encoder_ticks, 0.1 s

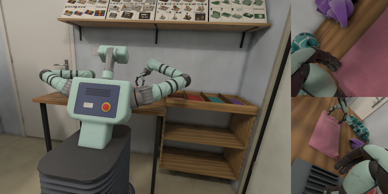R joints 113 82 -56 115 139 -81 17, 511 -132 932, 0 1 -100, 35 94 1, 35, tips 13 16 104, 17 63 105, 3 63 105. L joints 86 96 -49 134 95 -87 93, 535 256 818, 0 0 -100, -100 0 0, 67, tips 13 0 104, 18 -79 105, 3 -79 105. Torso joints 52. Base. Camera -637 -341 1158, 95 13 -27, 15 -99 6
3333,2985,1406,3359,3635,1129,2242,35,13,16,104,17,63,105,3,63,105,3029,3136,1493,3572,3128,1054,3103,67,13,0,104,18,-79,105,3,-79,105,52,0,0,2048

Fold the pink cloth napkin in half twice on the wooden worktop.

3333,2985,1406,3359,3635,1129,2242,35,13,15,104,17,63,105,3,63,105,3022,3145,1493,3579,3129,1062,3100,59,13,-6,105,18,-73,106,3,-76,105,52,0,0,2048
